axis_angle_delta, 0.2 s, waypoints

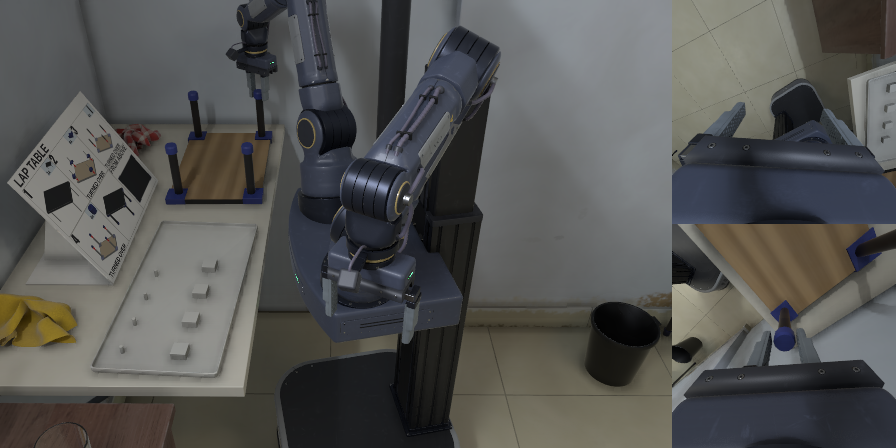R 179 -610 153, 0 0 -100, 70 -71 0, 35. L 123 448 268, 0 0 -100, 78 -62 0, 110. Base. Camera 303 1082 918, -16 -79 -59, -98 20 0

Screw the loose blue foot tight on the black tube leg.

right position: 0.0 0.1 0.1; rotation: -0.26 -0.94 0.23 0.3; gripper: 2.0
left position: 0.0 0.0 0.0; rotation: -0.09 0.32 -0.94 0.8
base: 0.1 0.0 0.0
